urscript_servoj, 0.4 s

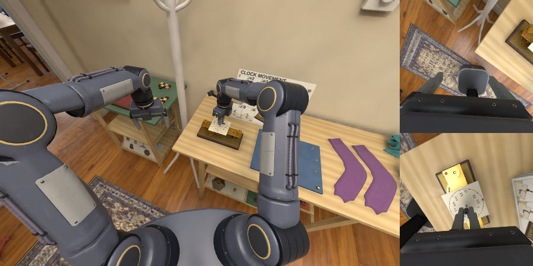R joints -7 51 -4 68 -19 63 -31, 600 -186 124, 0 0 -100, 69 -72 0, 11. L joints -16 29 -1 85 -20 72 23, 496 142 250, 0 0 -100, 0 -100 0, 110. Torso joints 505. Base. Camera 50 -9 736, 62 -7 -78, -11 -99 0
servoj([-0.1152, 0.8979, -0.0785, 1.1795, -0.3265, 1.1044, -0.5485]) # right
rq_move(229) # right
servoj([-0.2821, 0.5131, -0.0104, 1.4916, -0.3502, 1.2525, 0.4024]) # left
rq_move(0) # left
set_torso([0.505])
set_base([0.000, 0.000, 0.0000])

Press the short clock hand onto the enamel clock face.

servoj([-0.1102, 0.9154, -0.0812, 1.1854, -0.3292, 1.0839, -0.5453]) # right
rq_move(254) # right
set_base([0.000, 0.000, -0.0001])
